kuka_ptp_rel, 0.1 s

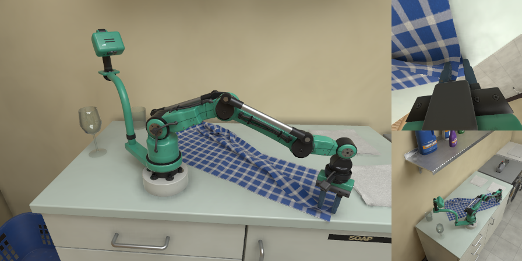R joints 56 69 113 0 90 -67, 261 -392 18, 0 0 -100, 19 -98 0, 23. Camera -315 -536 484, 57 69 -44, 77 -64 -2

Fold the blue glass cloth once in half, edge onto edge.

PTP_REL {A1 0.55, A2 2.64, A3 -3.14, A4 0.00, A5 0.00, A6 -0.55}
